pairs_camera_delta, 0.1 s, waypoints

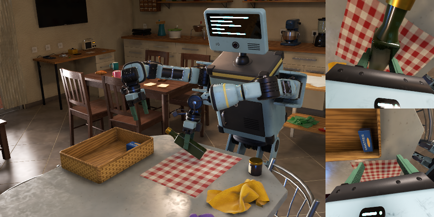R -109 32 1762, 25 95 20, 46 -30 83, 92. L 116 167 1604, -15 96 23, 38 -16 91, 47. Base. Camera 1685, -3 -95 -32

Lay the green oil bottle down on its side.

R: position x=+0 y=+0 z=+0 rotation rx=+0.2 ry=+0.1 rz=-0.1 | L: position x=+16 y=+14 z=-12 rotation rx=-3.3 ry=+10.9 rz=-11.7 grip=-10 | base forward=+0 left=+0 turn_left=+0.0
